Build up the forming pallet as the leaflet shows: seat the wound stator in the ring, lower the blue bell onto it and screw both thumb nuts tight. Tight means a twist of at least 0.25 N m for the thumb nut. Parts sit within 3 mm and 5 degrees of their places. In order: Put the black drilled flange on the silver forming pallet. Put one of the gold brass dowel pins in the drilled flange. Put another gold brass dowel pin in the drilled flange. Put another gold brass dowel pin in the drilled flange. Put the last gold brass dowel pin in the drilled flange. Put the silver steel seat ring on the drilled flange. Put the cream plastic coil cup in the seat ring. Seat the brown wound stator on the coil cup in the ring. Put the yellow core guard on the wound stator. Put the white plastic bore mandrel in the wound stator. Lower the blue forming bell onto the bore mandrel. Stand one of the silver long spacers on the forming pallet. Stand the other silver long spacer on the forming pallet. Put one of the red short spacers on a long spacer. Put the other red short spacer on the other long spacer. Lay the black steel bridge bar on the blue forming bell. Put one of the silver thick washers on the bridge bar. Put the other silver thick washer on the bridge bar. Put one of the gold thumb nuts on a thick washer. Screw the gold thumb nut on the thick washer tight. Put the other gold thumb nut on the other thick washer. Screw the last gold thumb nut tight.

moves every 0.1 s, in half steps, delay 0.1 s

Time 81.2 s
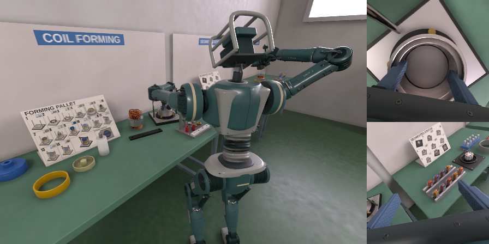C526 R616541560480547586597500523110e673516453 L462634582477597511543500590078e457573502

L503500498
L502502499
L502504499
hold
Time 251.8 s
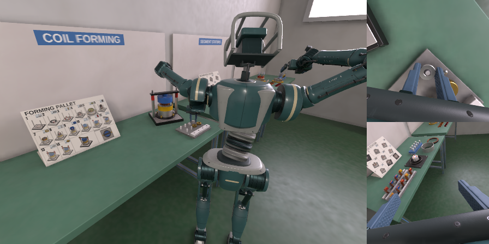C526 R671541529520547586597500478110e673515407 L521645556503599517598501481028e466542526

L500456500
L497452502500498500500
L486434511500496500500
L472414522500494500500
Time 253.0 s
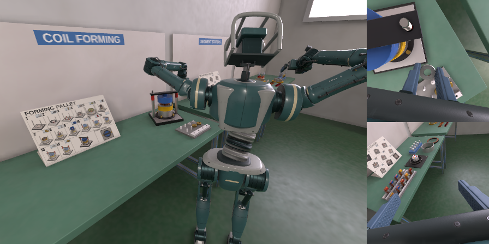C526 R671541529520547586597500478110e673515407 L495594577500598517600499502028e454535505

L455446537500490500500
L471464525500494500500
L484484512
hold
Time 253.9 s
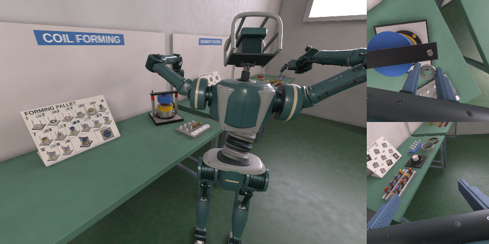C526 R671541529520547586597500478110e673515407 L486584585499598517600500508028e457530506

L497514538501500502500
L497516535
L497516522e506510518
L499514508
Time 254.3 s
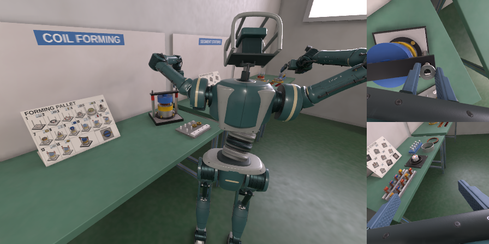C526 R671541529520547586597500478110e673515407 L485587592498598517600501508028e461529511

L498514501
L499512498
L499508498
L500504500
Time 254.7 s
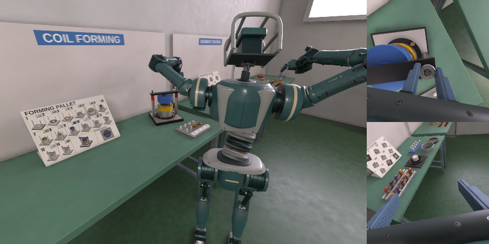C526 R671541529520547586597500478110e673515407 L485590593498598518600501508028e460531512

hold
hold
L500510500
L500518500
L500522500
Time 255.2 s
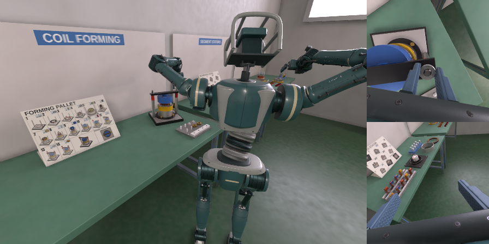C526 R671541529520547586597500478110e673515407 L485591593498598518600501508028e460532512

L500518500
hold
L500504500
hold
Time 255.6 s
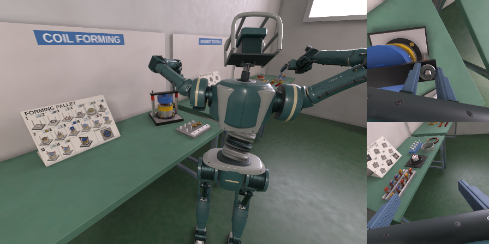C526 R671541529520547586597500478110e673515407 L485594593498598518600501508028e460533513

hold
L500504500499500498510
L500504500499500498507
hold
hold
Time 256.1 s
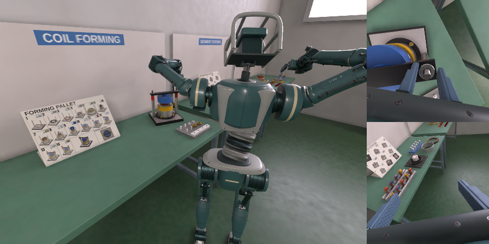C526 R671541529520547586597500478110e673515407 L486594593498598518600500508035e460533513

L497496500
L499482498
L504472492500498500500
L511472479
L517486467497496500513
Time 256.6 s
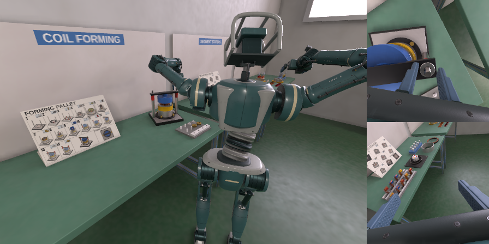C526 R671541529520547586597500478110e673515407 L485591592498598517600500509035e460532512

L519504460496494501500
L525518453494494499500
L528526448494494499500
L538534435494492499500
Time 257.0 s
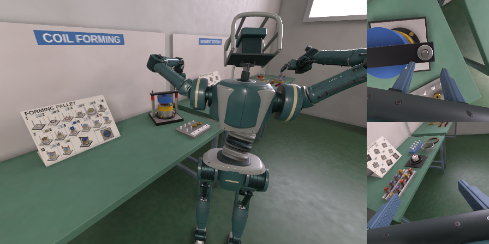C526 R671541529520547586597500478110e673515407 L490591584498599515599501512048e458531508

L553544418493490498500
L560548408490488497500e482516483
L558548412490488497500
L551540425493490498500
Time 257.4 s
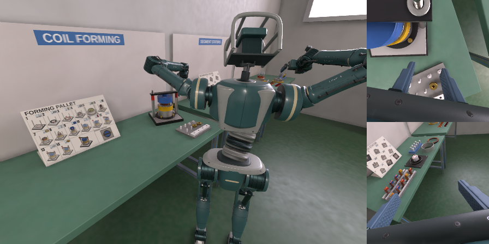C526 R671541529520547586597500478110e673515407 L500599567498599510598500519048e454533504

L540532441493492498500
L538532448493494498500
L542542443493492498500
L547558433493492498500
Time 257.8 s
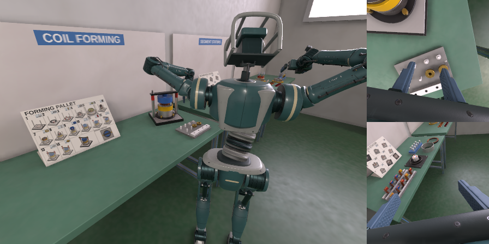C526 R671541529520547586597500478110e673515407 L509607554498600506597500526048e454534504

L551578428493490498500
L545594435494492499500e533500553
L535600453496494498500e536512560
L520588474e532518554
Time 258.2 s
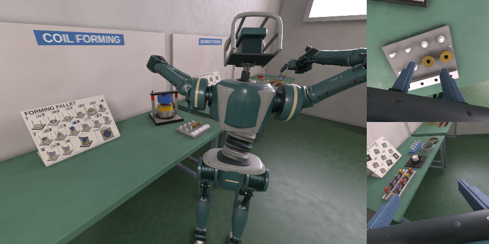C526 R671541529520547586597500478110e673515407 L519623539499600501595501532048e459532512

L509564488499498498500e523518540
L502536496
L500514500
hold
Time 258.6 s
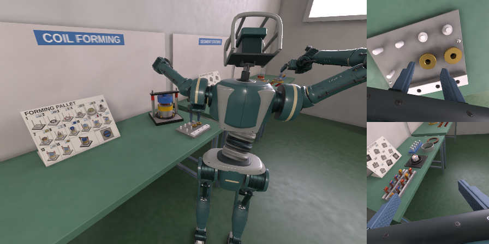C526 R671541529520547586597500478110e673515407 L522637535500600500594500533048e465535521

hold
L500514503
L498530504
L498540501
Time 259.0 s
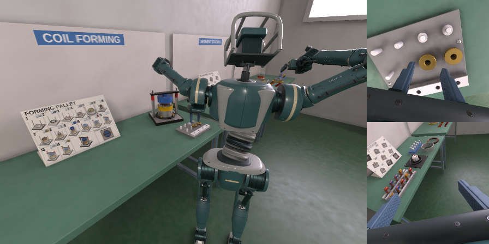C526 R671541529520547586597500478110e673515407 L522638536500600500594500533048e465536521

L498542501
L498534501
L500522500
L500510500
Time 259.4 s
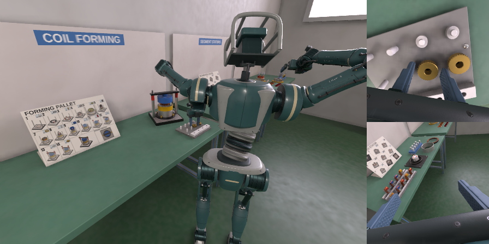C526 R671541529520547586597500478110e673515407 L521646536500600500594500533048e467540526

L500504500
hold
L500500500500500500460
L500500500500500500460
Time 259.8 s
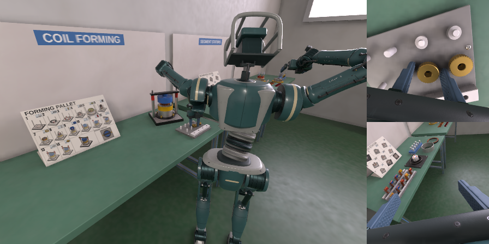C526 R671541529520547586597500478110e673515407 L522648536500600500594500533048e468541527

L500500500500500500460
L500500500500500500462
hold
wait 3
L500486500
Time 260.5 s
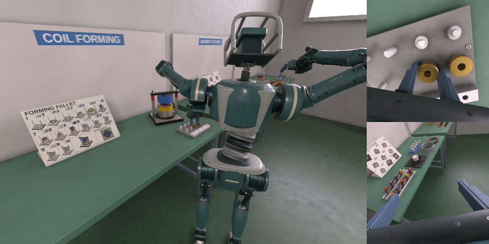C526 R671541529520547586597500478110e673515407 L522648536500600500594500533036e468541527

L500470500
L498452501
L492438503500498500500
L475416510500492500500
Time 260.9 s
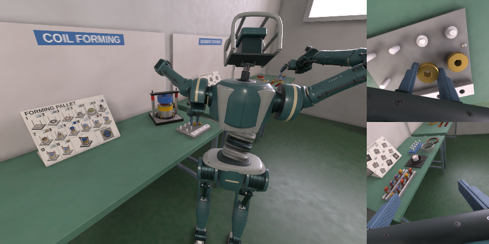C526 R671541529520547586597500478110e673515407 L521642536500600500594500533036e466538523

L455400517498486501500
L436398525498480501500
L420406531500474500500
L407418537500470500500
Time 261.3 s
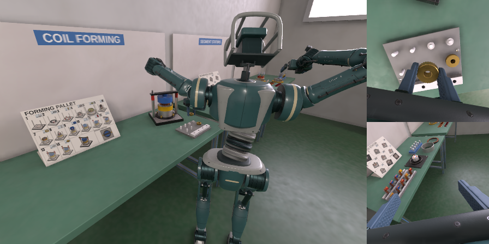C526 R671541529520547586597500478110e673515407 L513623540500600500591500542036e454536506

L399428540498468501500
L392436543498464501500e481514449
L389440543498462501500
L386440542500462503500
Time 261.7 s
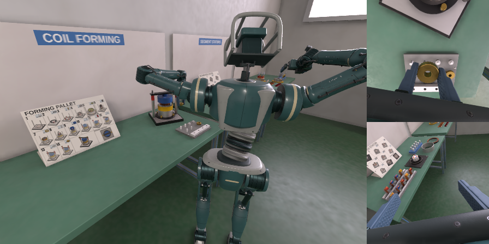C526 R671541529520547586598500478110e673515407 L493607548501600500579499562036e444544490

L386442545500464503500
L386442545500464503500
L387442544500464503500
L395444541501466502500
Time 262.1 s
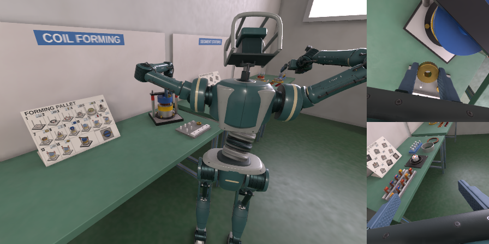C526 R671541529520547586597500478110e673515407 L470595557501600500560500580036e445540486

L407452537501470502500
L431464528500476503500
L455476520500484503500
L477488510
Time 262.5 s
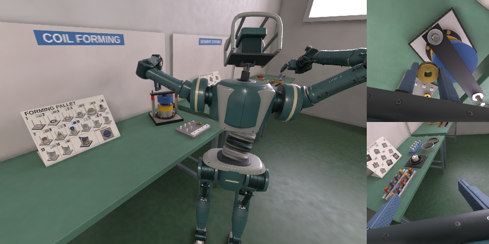C526 R671541529520547586597500478110e673515407 L451585565501600500542500591036e447536490

hold
hold
hold
L485502507
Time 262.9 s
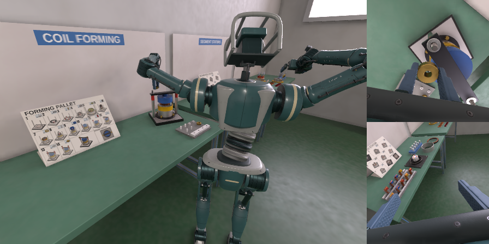C526 R671541529520547586597500478110e673515407 L448583566500600500539500592036e448535491

L469506512
L461514515501500502500
L462516517501498502500
L476512511501490502500
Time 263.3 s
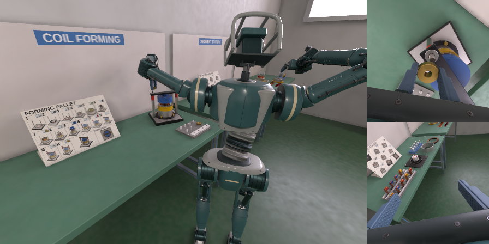C526 R671541529520547586597500478110e673515407 L442586568499600500539500592036e448536493

L491508505501478502500
L500506500500462500500
L500506500500448500500
L500506500500438500500
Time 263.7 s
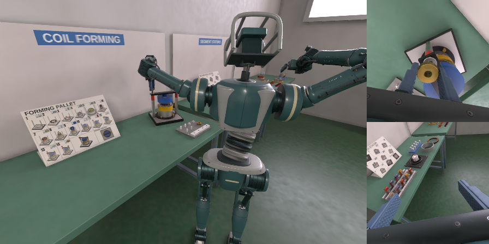C526 R671541529520547586597500478110e673515407 L440587569499600500519500598036e449536494

L499510498499436498500
L499512498497438500500e502500503
L499514498497444500500e501500504
L499516498497458500500
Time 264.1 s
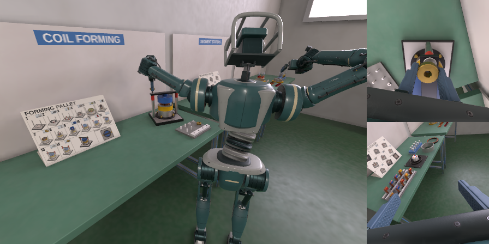C526 R671541529520547586597500478110e673515407 L440587569498600500474499597036e450534494

L497516500499472498500
L496516498497486500500
hold
hold
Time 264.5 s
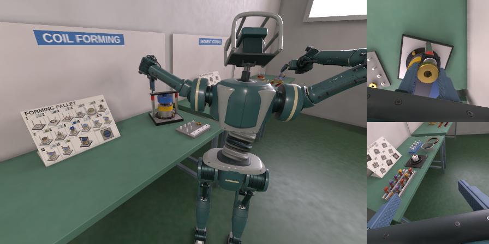C526 R671541528520547586597500478110e673515407 L440587569498600501458499591036e450533495

L499512498
L500508500
L502512499
L502516499499500498500
hold
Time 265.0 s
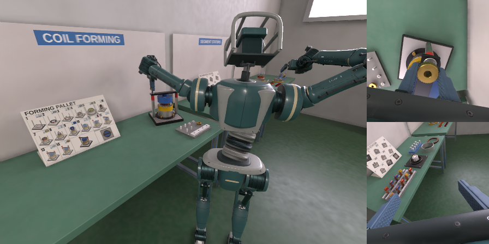C526 R671541529520547586597500478110e673515407 L440587569498600500457499590036e450533495

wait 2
L499512498
L498506497496498498500
L500506497497486500500
L502506496499478498500
